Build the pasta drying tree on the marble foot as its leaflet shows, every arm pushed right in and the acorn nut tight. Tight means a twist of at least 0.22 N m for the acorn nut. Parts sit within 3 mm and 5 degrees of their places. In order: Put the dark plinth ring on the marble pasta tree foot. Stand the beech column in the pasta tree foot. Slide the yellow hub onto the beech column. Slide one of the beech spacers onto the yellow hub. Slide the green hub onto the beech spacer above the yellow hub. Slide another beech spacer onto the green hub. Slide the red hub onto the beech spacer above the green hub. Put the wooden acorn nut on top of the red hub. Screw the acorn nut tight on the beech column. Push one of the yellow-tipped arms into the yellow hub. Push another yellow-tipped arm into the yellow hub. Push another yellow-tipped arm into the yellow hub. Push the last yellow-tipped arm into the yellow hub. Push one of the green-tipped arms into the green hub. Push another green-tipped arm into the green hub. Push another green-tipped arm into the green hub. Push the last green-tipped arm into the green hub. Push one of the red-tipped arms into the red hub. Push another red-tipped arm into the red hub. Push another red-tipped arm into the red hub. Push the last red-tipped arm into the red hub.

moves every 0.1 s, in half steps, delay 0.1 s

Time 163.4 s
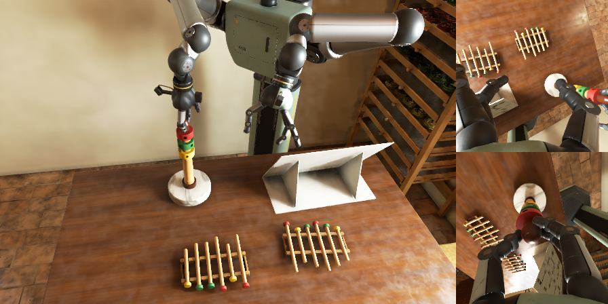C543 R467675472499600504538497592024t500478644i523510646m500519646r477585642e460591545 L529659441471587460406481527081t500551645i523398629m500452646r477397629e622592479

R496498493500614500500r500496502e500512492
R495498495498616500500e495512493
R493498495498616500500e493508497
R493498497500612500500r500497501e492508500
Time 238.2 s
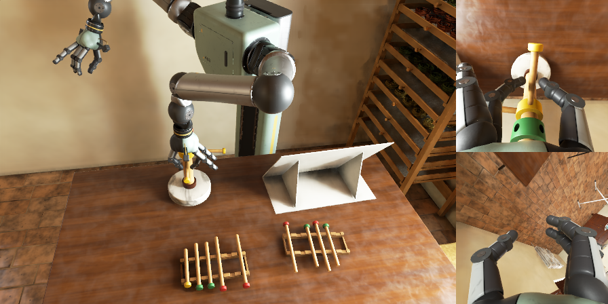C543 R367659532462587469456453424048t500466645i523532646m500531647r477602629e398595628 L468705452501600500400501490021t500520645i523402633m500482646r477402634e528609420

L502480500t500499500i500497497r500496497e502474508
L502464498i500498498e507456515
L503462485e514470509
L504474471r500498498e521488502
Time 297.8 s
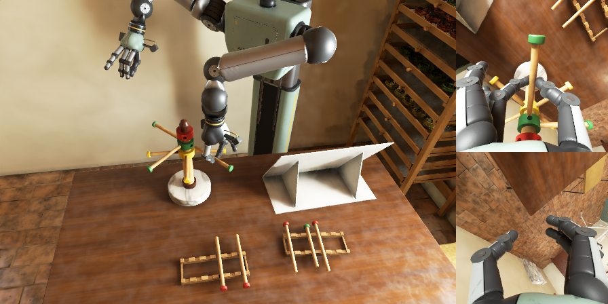C543 R409660527471587460477453415048t500466645i523532646m500531647r477602629e414596628 L492694452500600500437500422006t500514645i523422645m500490647r477416643e562601468

hold
L506500499
hold
hold
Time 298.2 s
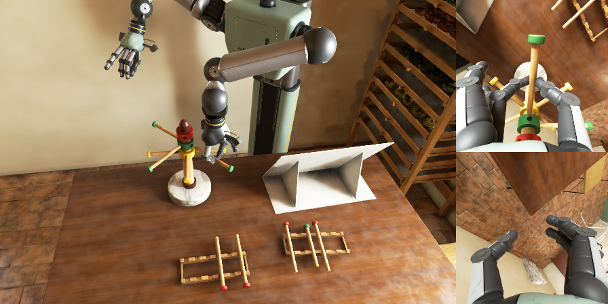C543 R409660527471587460477453415048t500466645i523532646m500531647r477602629e414596628 L493694451500600500437500422006t500514645i523422645m500490647r477416643e563602467

hold
L493498505
L485500509498502500500
L487500507
hold
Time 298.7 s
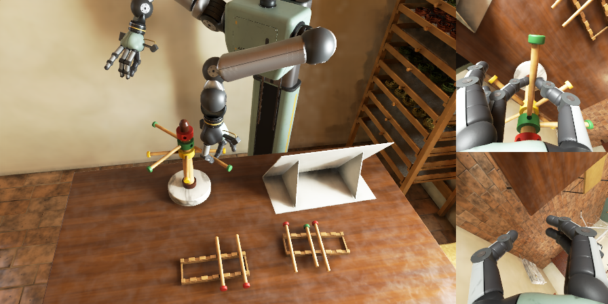C543 R409659527471587460477453415048t500466645i523532646m500531647r477602629e414596628 L490695452500600500436500423006t500514645i523422645m500490647r477416643e560602468

hold
hold
hold
hold
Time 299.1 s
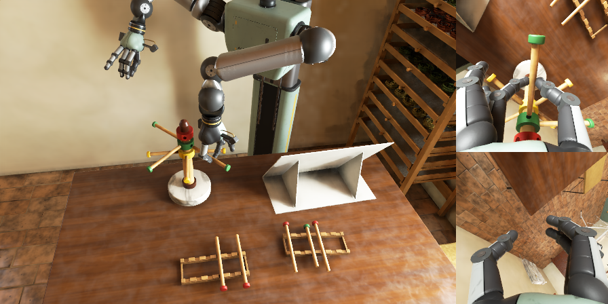C543 R409660527471587460477453415048t500466645i523532646m500531647r477602629e414596628 L490695452500600499436500423006t500514645i523422645m500490647r477416643e560602468

hold
L499498506
L496498509
L494498509
L494498509
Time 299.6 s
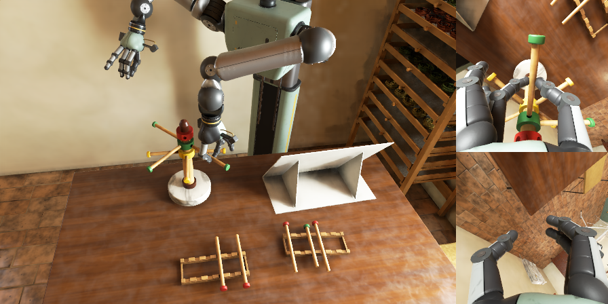C543 R409660527471587460477453415048t500466645i523532646m500531647r477602629e414596628 L489694453500600499436500423006t500514645i523422645m500490647r477416643e559602468

L496498509
hold
L502498502
hold
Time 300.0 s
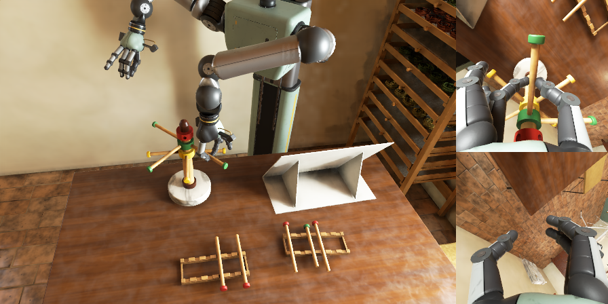C543 R409660527471587460477453415048t500466645i523532646m500531647r477602629e414596628 L488694454500600499436500423006t500514645i523422645m500490647r477416643e559602469

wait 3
L497498505
L490498510
L488500513
L490500512
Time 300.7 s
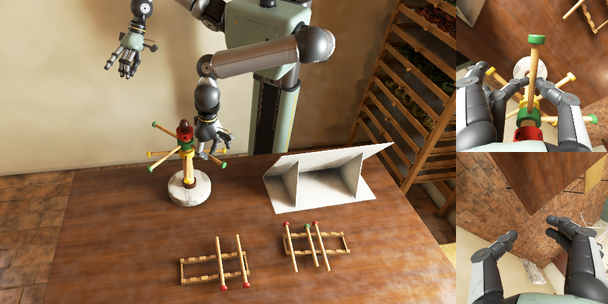C543 R409660527471587460477453415048t500466645i523532646m500531647r477602629e414596628 L486694456500600499436500423006t500514645i523422645m500490647r477416643e557602469

L495500507
hold
hold
hold
hold
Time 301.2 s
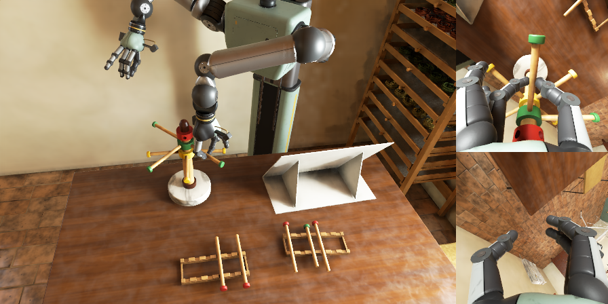C543 R409660527471587460477453415048t500466645i523532646m500531647r477602629e414596628 L485695457500600499436500423006t500514645i523422645m500490647r477416643e556602469

Lt500495498m500508497r500497499
Lt500499500m500501500r500499500
Lt500501500m500499500
Lt500501500r500502501
Lm500500499r500501501
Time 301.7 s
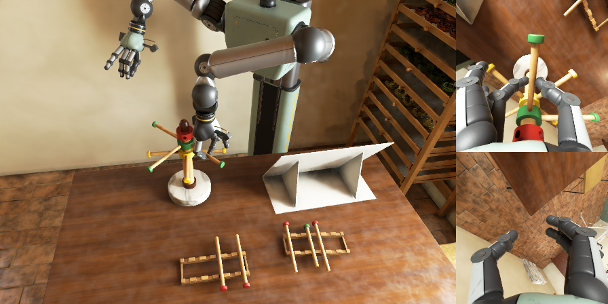C543 R409660527471587460477453415048t500466645i523532646m500531647r477602629e414596628 L485695457500600499436500423010t500515645i523422645m500487647r477416643e556602469

L502498502t500501499i500498499m500499499
Lt500505499i500495498m500495499r500497499
Lt500506500m500494500r500497498
Lt500504500i500493497m500496500r500494496
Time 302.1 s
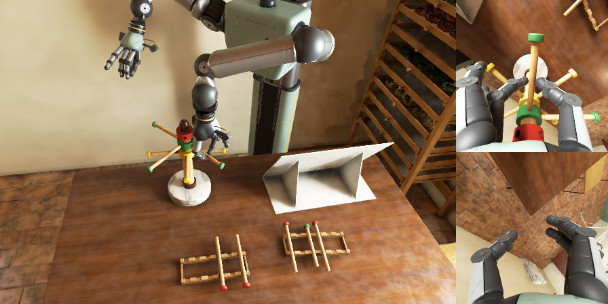C543 R408660527471587460477453415048t500466645i523532646m500531647r477602629e414596628 L485695457500600499436500423016t500518644i523418643m500484646r477415642e556602469

Lt500501500i500488493r500490493
Lt500499500i500487491r500491494
Li500488491r500487490
L502488502i500490492r500491493
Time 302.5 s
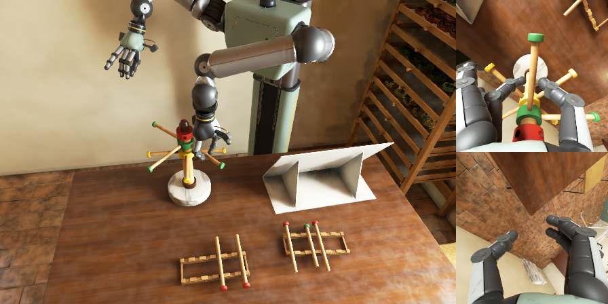C543 R409660527471587460477453415048t500466645i523532646m500531647r477602629e414596628 L485695457500600499436500423019t500519644i523406636m500482646r477407637e556602469

L502468502r500495496
L509458496500496500500r500496497e504474511
L520460488500488500500i500497498r500496496e513468512
L535468479500480500500r500496496e524474506
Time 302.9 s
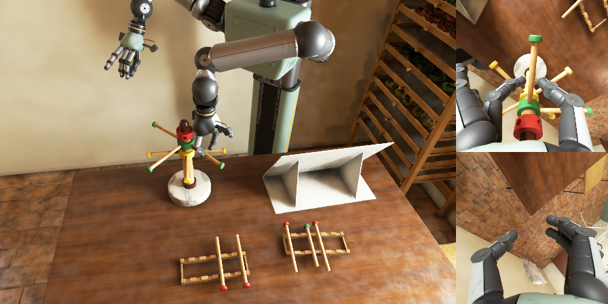C543 R408659527471587460477453415048t500466645i523532646m500531647r477602629e414595628 L486687456500600499440500420019t500519644i523399630m500482646r477401632e558597471

L547480470500476500500r500496496e534488495
L561492459502470500500r500498498e546502485
L577498448502458500500e559510480
L590508441500446500500e569516478
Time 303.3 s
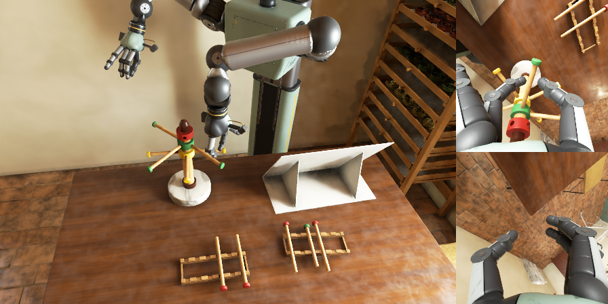C543 R408660527471587460477453415048t500466645i523532646m500531647r477602629e414595628 L499685447500600500460500408019t500519644i523398629m500482646r477402633e568596469

L594518441500440500500e571522478
L593528445500438500500r500495495
L590538452500434500500
L587546456500432500500
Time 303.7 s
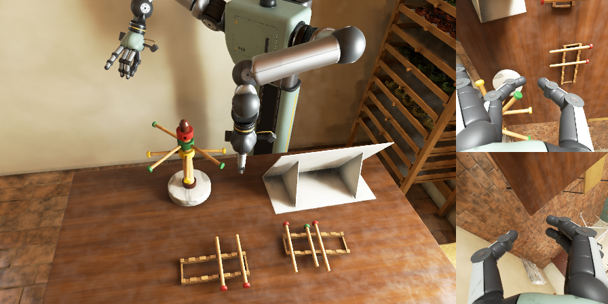C543 R409659527471587460477453415048t500466645i523532646m500531647r477602629e414595628 L518691435500600500506500400019t500519644i523398629m500482646r477402634e585602464

L583548457500432500500
L582552459500432498500
L577554465500434498500e544536493
L577560467498434500500e544538495
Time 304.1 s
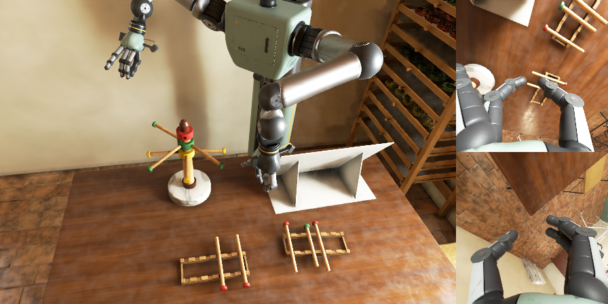C543 R409659527471587460477453415048t500466645i523532646m500531647r477602629e414595628 L536703426500600501554500416019t500519644i523398629m500482646r477402633e597611462

L577562467498434500500e546542497
L579564468500434500500e544550497
L579566466500434500500
L581568468500436500500
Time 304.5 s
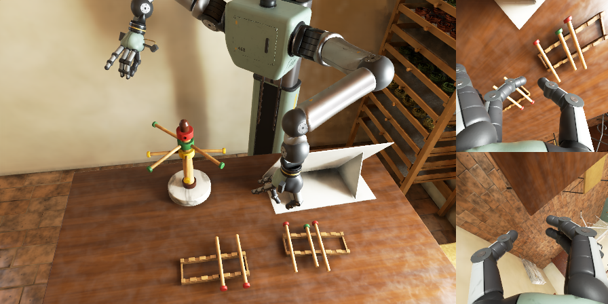C543 R409659527471587460477453415048t500466645i523532646m500531647r477602629e414596628 L552717418500600500588500452019t500519644i523398629m500482646r477402633e607621461

L582570470500438500500
L576570473498446500500
L570566474498454500500
L559554478498464500500
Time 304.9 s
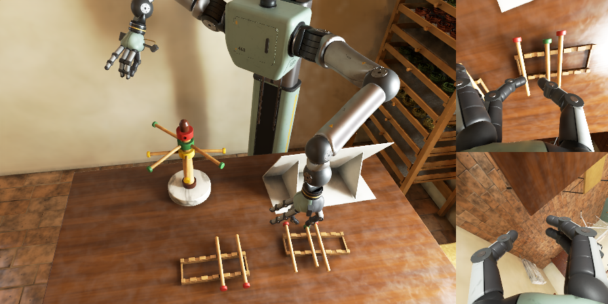C543 R409659527471587460477453415048t500466645i523532646m500531647r477602629e414596628 L569732412500600500600500492019t500519644i523398629m500482646r477402633e614630462

L544540485500476500500
L527522491500486500500
L514508497
hold
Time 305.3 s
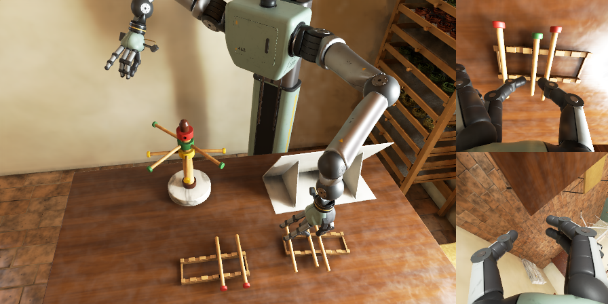C543 R409659527471587460477453415048t500466645i523532646m500531647r477602629e414596628 L575739409500600501600500505019t500519644i523398629m500482646r477402633e615633462

hold
hold
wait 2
L498498502
L497498505
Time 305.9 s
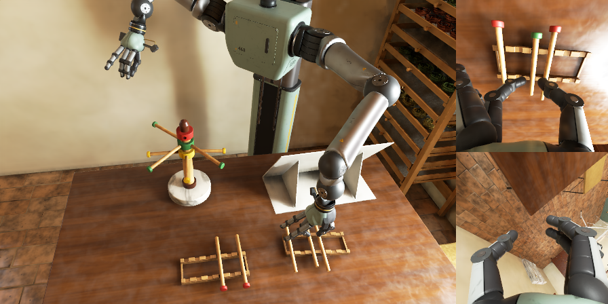C543 R409659527471587460477453415048t500466645i523532646m500531647r477602629e414596628 L575738409500600500600500505019t500519644i523398629m500482646r477402633e615633462

hold
hold
hold
L503514504
L503532506
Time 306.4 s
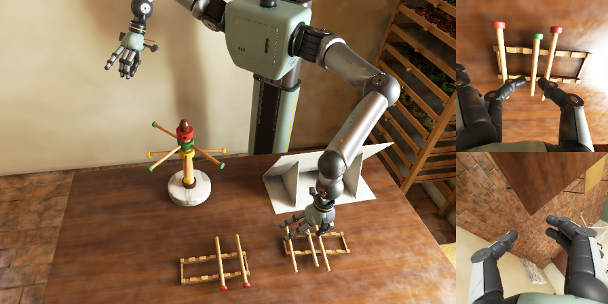C543 R409659527471587460477453415048t500466645i523532646m500531647r477602629e414596628 L575739409500600500600500505019t500519644i523398629m500482646r477402633e615634462

L503538506
L503536506498498500500
L503532506
L503530506
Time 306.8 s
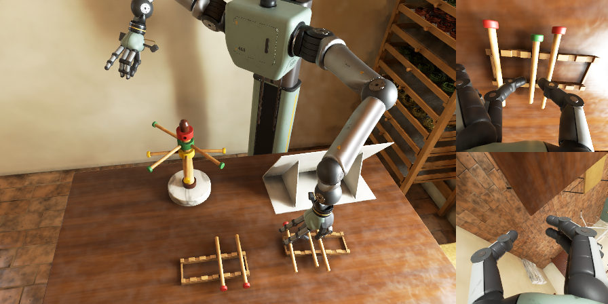C543 R409659527471587460477453415048t500466645i523532646m500531647r477602629e414596628 L576747410500600500600500506019t500519644i523398629m500482646r477402633e614638462

L500526502
L498524502
L498514500
hold
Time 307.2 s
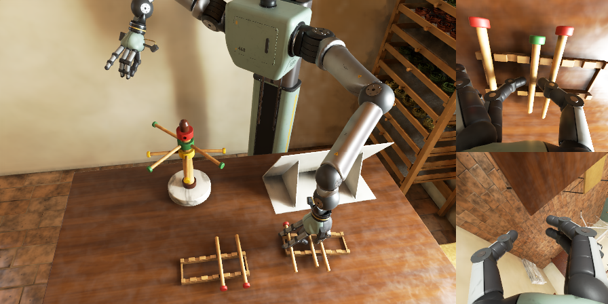C543 R409659527471587460477453415048t500466645i523532646m500531647r477602629e414596628 L576753410500600500600500506019t500519644i523398629m500482646r477402633e612640461

hold
hold
Lt500498500m500503500
Lt500496500m500505500
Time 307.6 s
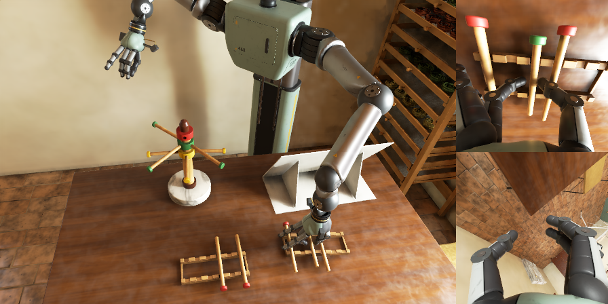C543 R409659527471587460477453415048t500466645i523532646m500531647r477602629e414596628 L576753410500600500600500506018t500519644i523398629m500483646r477402633e612640461

hold
Lt500496500m500505500
Lt500496500m500505500
Lt500499500m500505500
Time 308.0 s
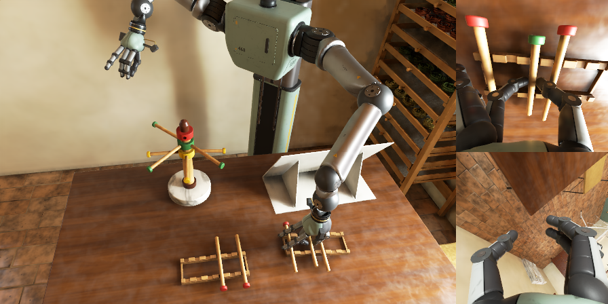C543 R409659527471587460477453415048t500466645i523532646m500531647r477602629e414596628 L576753410500600500600500506010t500515645i523398629m500487647r477402633e612640461

Lt500498499m500505498r500496496
Lt500494497i500503503m500511494r500498499
Lt500490496i500506505m500515492r500502502
Li500506505r500505504
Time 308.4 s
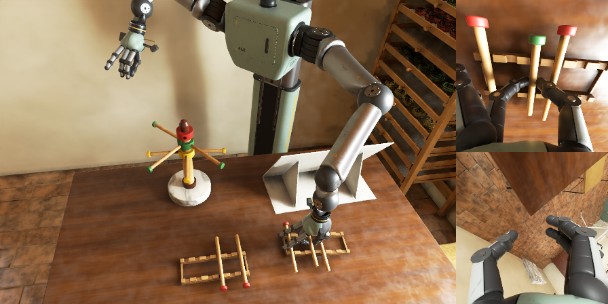C543 R409659527471587460477453415048t500466645i523532646m500531647r477602629e414596628 L576753410500600500600500506007t500515644i523400631m500490646r477402633e612640461

L501488504t500489496i500506505m500513494r500507505
L501472504i500506505r500506505
L500460502i500506505
L502454502t500490496i500506504r500505503
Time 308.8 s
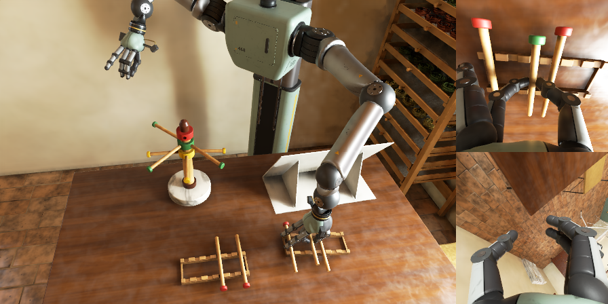C543 R409659527471587460477453415048t500466645i523532646m500531647r477602629e414596628 L576749410500600500600500506007t500514644i523407637m500490646r477409639e614638462

L502456502
L501458504
L499470504r500504502
L500484502i500497498r500504502
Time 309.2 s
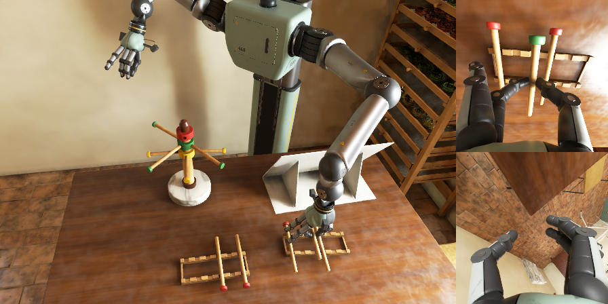C543 R409659527471587460477453415048t500466645i523532646m500531647r477602629e414596628 L576741410499600499600501506007t500514644i523415642m500490646r477414641e617635463

hold
Lr500504502
hold
L499486504500502500500r500504502
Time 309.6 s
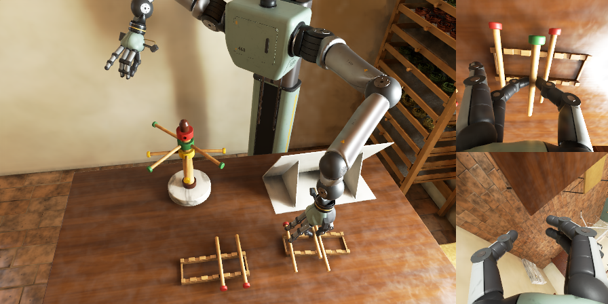C543 R409659527471587460477453415048t500466645i523532646m500531647r477602629e414596628 L576740410500600500600500506007t500514644i523415642m500490646r477418644e617635463

L495462507500504500500e496478501
L491432508500506500500
L486408511500508500500
L483392516500510500500
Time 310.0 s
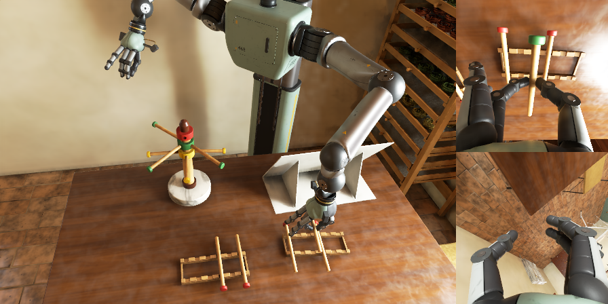C543 R409659527471587460477453415048t500466645i523532646m500531647r477602629e414595628 L574728411499600500600501501007t500514644i523414642m500490646r477421645e619629464

L479384518500510500500
L476384523502512498500e491444506
L470388526502514498500e483430507
L463388532500514500500e482428510
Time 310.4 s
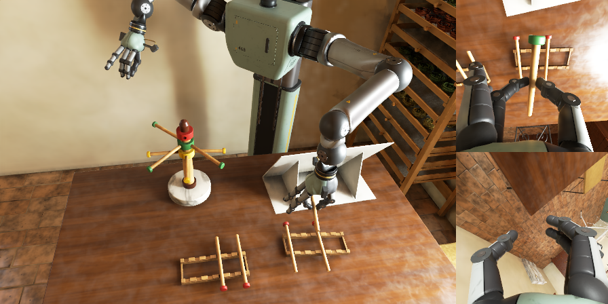C543 R409659527471587460477453415048t500466645i523532646m500531647r477602629e414596628 L569703416500600500600500492007t500514644i523414642m500490646r477421645e620618467

L457392539500514500500e478426512
L452400546502516498500e471422516
L447410553502516498500e467426517
L439420561502516500500e467434517
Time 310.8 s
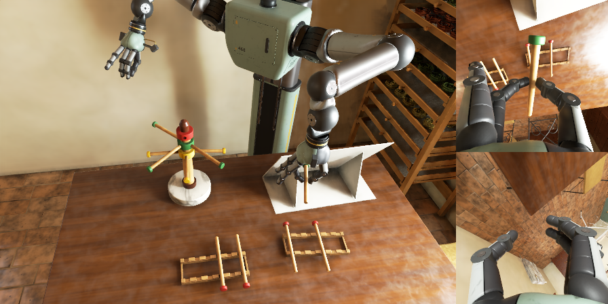C543 R409659527471587460477453415048t500466645i523532646m500531647r477602629e414595627 L559682425500600499598500481007t500514644i523414642m500490646r477421645e616602470

L430430569500516500500e461432522
L427448573500518500500e459440520
L424462578502518500500e454450517
L420476581502516502500e452456514
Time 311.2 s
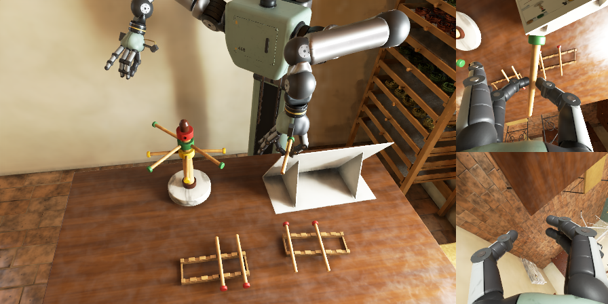C543 R409659527471587460477453415048t500466645i523532646m500531647r477602629e414595627 L543670440500600499595499468007t500514644i523414642m500490646r477421645e608589475

L420490583500516502500e451466510
L421504585500518500500e447480500
L419518587502518500500e440492494
L419526585502516502500e435498492
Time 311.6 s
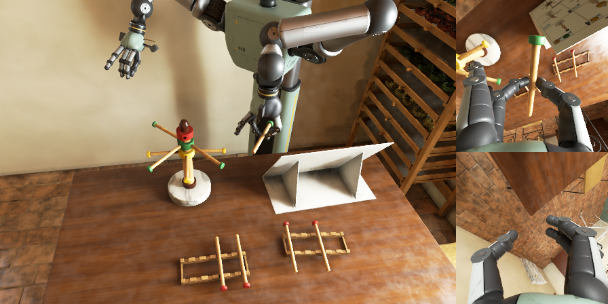C543 R409659527471587460477453415048t500466645i523532646m500531647r477602629e414595627 L525671458501600499590499456007t500514644i523414642m500490646r477421645e596584476

L422532582502514502500m500513495r500501500e431500493
L426536580500514502500e426510486
L426540580500516502500
L428546579500514502500
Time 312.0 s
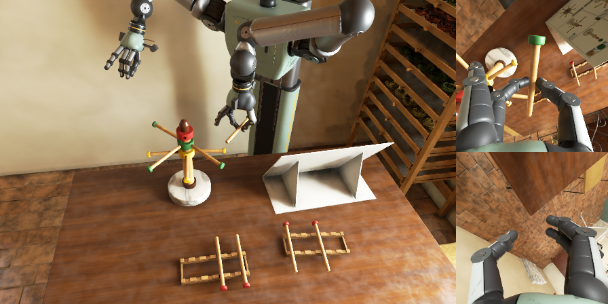C543 R409659527471587460477453415048t500466645i523532646m500531647r477602629e414595627 L509679476501600500585499447007t500514644i523414642m500489646r477422645e580585474

L428550579500514502500
L433548574500512502500
L437546572500510502500e414520511
L446540559500508502500e423518515
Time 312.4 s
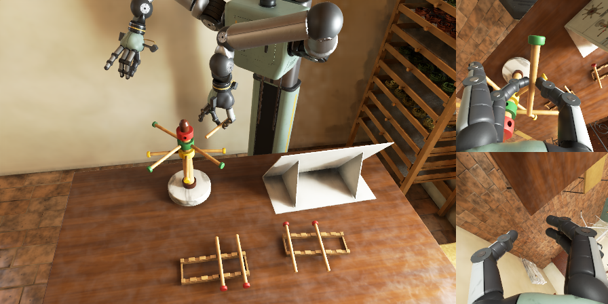C543 R408660527471587460477453415048t500466645i523532646m500531647r477602629e414595627 L493690492501600499579499439007t500514644i523414642m500489646r477422645e560589475

L460528545500506502500e443516513
L477518529e465512507
L492506512
hold
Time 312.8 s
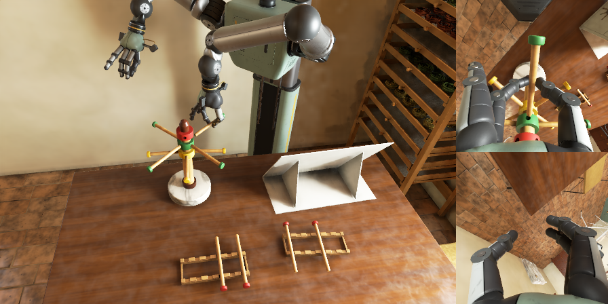C543 R408659527471587460477453415048t500466645i523532646m500531647r477602629e414595627 L487694499500600499578499437007t500514644i523414642m500489646r477422645e552591477

hold
hold
hold
hold
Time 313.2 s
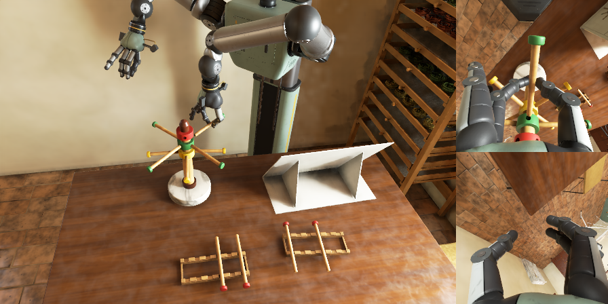C543 R409660527471587460477453415048t500466645i523532646m500531647r477602629e414595628 L487694499500600500578500437007t500514644i523414642m500489646r477422645e552591477

hold
L506500499
hold
hold
hold
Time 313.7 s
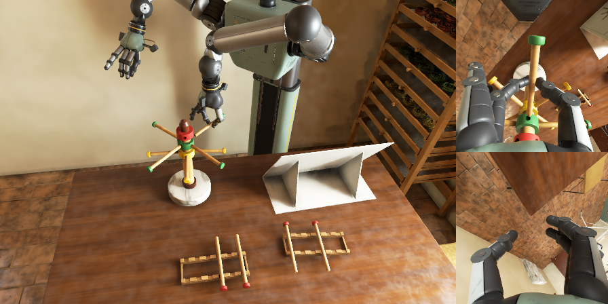C543 R409660527471587460477453415048t500466645i523532646m500531647r477602629e414595628 L487694499500600500578500437007t500514644i523414642m500489646r477422645e552591477

L496502493
L491504485
L494504489
hold
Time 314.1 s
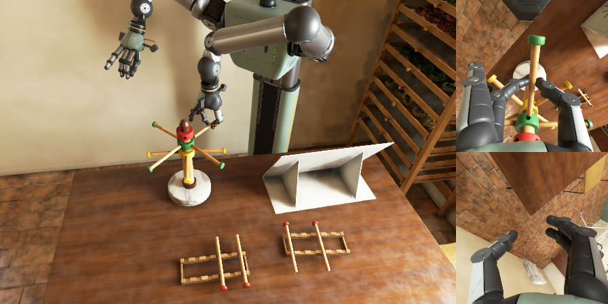C543 R408660527471587460477453415048t500466645i523532646m500531647r477602629e414595627 L486695497500600500578500437007t500514644i523414642m500489646r477422645e551592477

hold
hold
hold
hold
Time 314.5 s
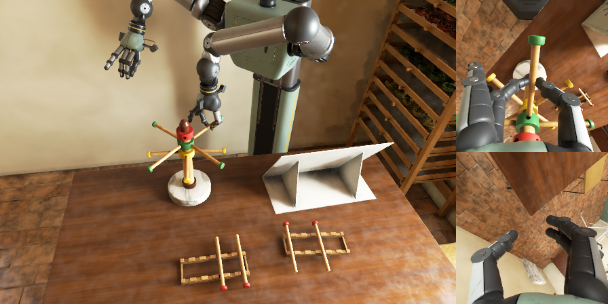C543 R409659527471587460477453415048t500466645i523532646m500531647r477602629e414595628 L485695497500600500578500437007t500514644i523414642m500489646r477422645e551592477

L498496498
L495496495
L493496493
L494498491
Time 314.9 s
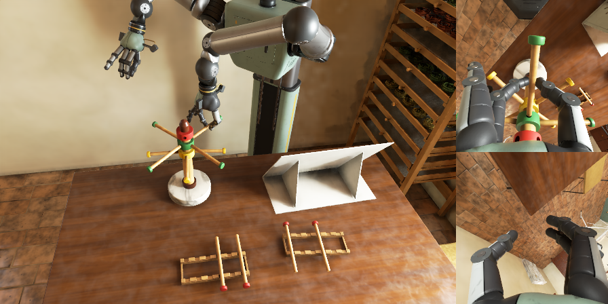C543 R408660527471587460477453415048t500466645i523532646m500531647r477602629e414595628 L484695496500600500578500437007t500514644i523414642m500489646r477422645e551592477

hold
hold
hold
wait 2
L497500494
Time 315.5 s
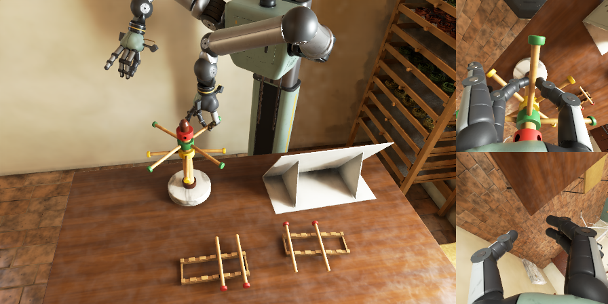C543 R409660527471587460477453415048t500466645i523532646m500531647r477602629e414595628 L483695495500600500578500437007t500514644i523413642m500489646r477422645e550592477

L491500487
L491498485
L493498487
hold
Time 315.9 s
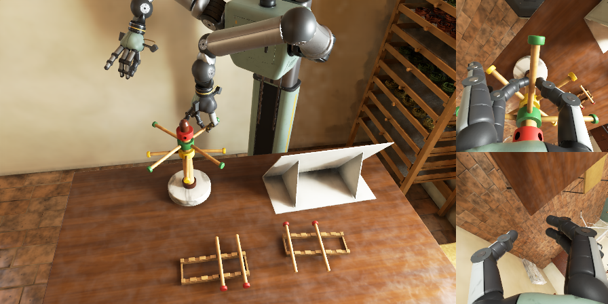C543 R408660527471587460477453415048t500466645i523532646m500531647r477602629e414595628 L481695492500600500578500437007t500514644i523413642m500489646r477422645e549593478

hold
Lt500489495m500513495r500501500
hold
hold
